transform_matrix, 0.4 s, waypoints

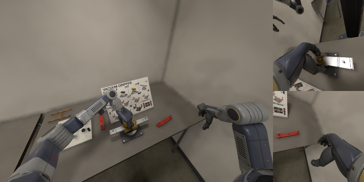R 392 -391 239, 0 0 -100, 92 -39 0, 72, tips 15 3 124, 21 91 125, 4 90 125, -13 91 121, -28 91 109. L 472 44 111, -1 0 -100, 60 80 0, 44, tips 15 -16 124, 24 -76 125, 7 -75 125, -10 -41 61, -21 -39 56. Base. Camera 121 -7 677, 79 -5 -61, -7 -100 0
right matrix: 0.389 0.921 -0.002 0.392 0.921 -0.389 0.000 -0.391 -0.001 -0.002 -1.000 0.239; gripper: 0.072; thumb: 0.015 0.003 0.124; index: 0.021 0.091 0.125; middle: 0.004 0.090 0.125; ring: -0.013 0.091 0.121; little: -0.028 0.091 0.109
left matrix: -0.799 0.602 -0.005 0.472 0.602 0.799 -0.001 0.044 0.004 -0.004 -1.000 0.111; gripper: 0.044; thumb: 0.015 -0.016 0.124; index: 0.024 -0.076 0.125; middle: 0.007 -0.075 0.125; ring: -0.010 -0.041 0.061; little: -0.021 -0.039 0.056
base: 0.000 0.000 0.000

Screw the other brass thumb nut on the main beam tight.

right matrix: 0.389 0.921 -0.002 0.392 0.921 -0.389 -0.001 -0.391 -0.002 -0.001 -1.000 0.240; index: 0.021 0.090 0.125; little: -0.028 0.093 0.108
left matrix: -0.862 0.507 0.004 0.471 0.507 0.862 0.000 0.045 -0.003 0.002 -1.000 0.111; gripper: 0.043; thumb: 0.015 -0.018 0.124; ring: -0.010 -0.041 0.064; little: -0.021 -0.039 0.058
